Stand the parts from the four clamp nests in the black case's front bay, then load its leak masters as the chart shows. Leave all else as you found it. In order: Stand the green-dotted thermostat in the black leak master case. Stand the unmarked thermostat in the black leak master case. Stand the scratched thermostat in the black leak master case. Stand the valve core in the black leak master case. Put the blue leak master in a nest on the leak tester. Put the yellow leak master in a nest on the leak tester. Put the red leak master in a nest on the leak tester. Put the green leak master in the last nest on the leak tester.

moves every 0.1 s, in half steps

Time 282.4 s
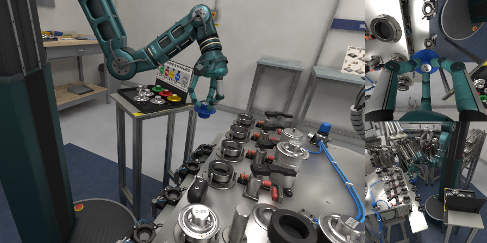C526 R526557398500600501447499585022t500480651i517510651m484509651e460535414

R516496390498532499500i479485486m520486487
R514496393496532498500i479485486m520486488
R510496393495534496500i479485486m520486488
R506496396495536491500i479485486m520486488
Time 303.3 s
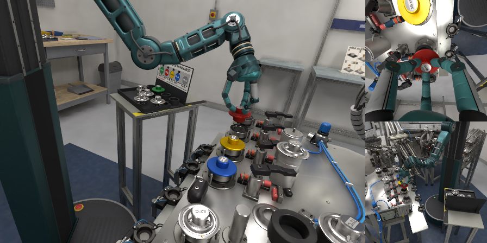C526 R554558401511599499456506590022t500480651i517510651m484509651e478525415

R508530493
R504516502
R500504504
hold
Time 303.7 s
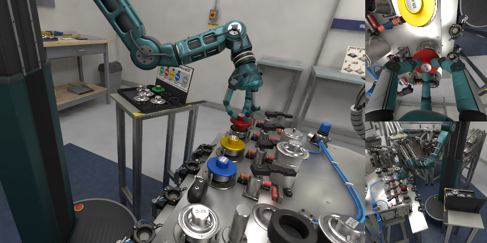C526 R555563400512599499456506590022t500480651i517510651m484509651e478525415

hold
hold
R499500502
R498504504
R496508503
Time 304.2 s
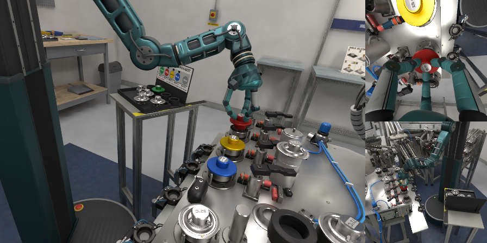C526 R555563400512599499456506590022t500480651i517510651m484509651e477526415

R497508501
R500508500500502500500
R500510500501502503500
R502510501502500505500t500520489i477487486
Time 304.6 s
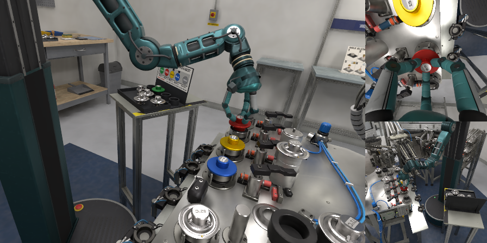C526 R555565400511599499457506590022t500480651i517510651m484509651e477526415

R503510499500500509500
R504510497501500512500
R505508498501500512500
R503508499502500510500
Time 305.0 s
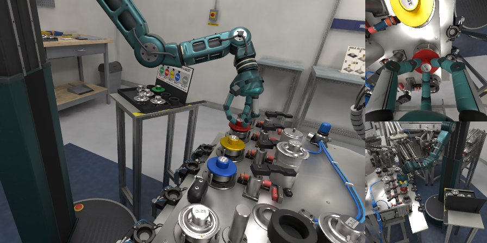C526 R556568400503600499457502590022t500480651i517510651m484509651e481523415

R502510501501500507500
R500508500
R500504500
hold
